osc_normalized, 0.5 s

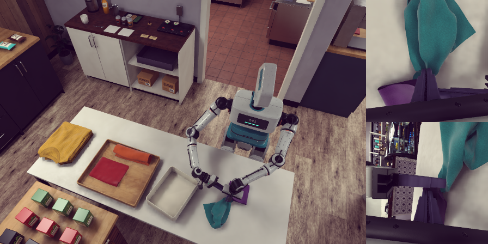R 542 -19 60, 7 94 -35, -2 -35 -94, 2. L 578 -10 22, 0 -11 -99, 0 -99 11, 2. Base. Camera 1346 -31 1721, -59 -24 -77, -37 93 -1

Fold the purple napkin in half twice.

[0.003, 0.000, 0.009, 0.010, 0.000, 0.000, 0.96, 0.000, 0.000, 0.000, 0.000, 0.000, 0.000, 0.98, 0.000, 0.000, 0.000]
